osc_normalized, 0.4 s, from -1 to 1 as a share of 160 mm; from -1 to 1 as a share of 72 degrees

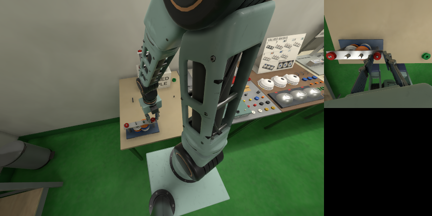R 303 100 131, -1 -1 -100, 26 -97 0, 37. Base. Camera -11 119 706, 54 -13 -83, -23 -97 0

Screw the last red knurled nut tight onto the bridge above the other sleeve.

[0.000, 0.000, 0.000, 0.000, 0.000, -0.272, 0.77, 0.000, 0.000, 0.000]
